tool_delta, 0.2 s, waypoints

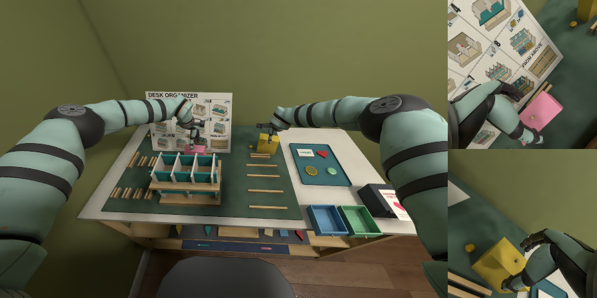R 224 496 544, 0 100 1, 26 0 96, 65, tips 12 1 105, 18 78 106, 3 78 105. L -137 490 486, -4 92 -39, -11 -39 -91, 70, tips 12 2 104, 18 -81 105, 3 -81 105. Base. Camera 1414, 0 74 68, 100 0 0

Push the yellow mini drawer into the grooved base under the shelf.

R499500514500499500501t500500500i500499500m500500500 L500500500500500500501t500499500i500500500m500500500 B500500500
